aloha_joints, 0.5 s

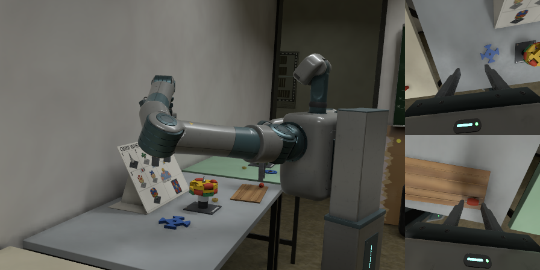R joints 100 63 -107 119 -90 81 -151, 512 -352 64, 0 0 -100, 44 -90 0, 52. L joints 115 80 -87 124 -70 110 -112, 400 443 263, 0 0 -100, 34 -94 0, 75. Torso joints 655. Base. Camera -627 1360 540, 67 -73 -13, -73 -68 4
[2.016, 1.397, -1.522, 2.172, -1.218, 1.917, -1.950, 0.58, 1.743, 1.096, -1.868, 2.068, -1.571, 1.406, -2.637, 0.41, 0.655, 0.000, 0.000, 0.000]

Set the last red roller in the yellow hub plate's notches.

[2.016, 1.397, -1.522, 2.172, -1.218, 1.917, -1.950, 0.58, 1.737, 1.097, -1.870, 2.070, -1.581, 1.402, -2.639, 0.41, 0.655, 0.000, 0.000, -0.001]
